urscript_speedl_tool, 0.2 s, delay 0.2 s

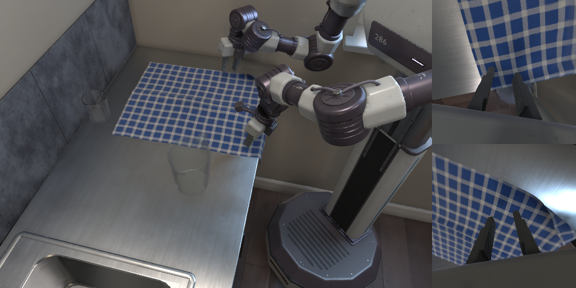R 47 812 1052, -19 98 6, 91 15 38, 36. L 113 845 728, -20 97 16, 62 0 79, 36. Camera 869, 0 76 64, 100 0 0

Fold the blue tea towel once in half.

speedl(in_tool([0.038, -0.089, 0.040, -0.38, 0.23, 0.84]), a=5) # right
rq_move(167) # right
speedl(in_tool([0.001, -0.001, 0.001, 0.00, 0.00, 0.00]), a=5) # left
rq_move(166) # left
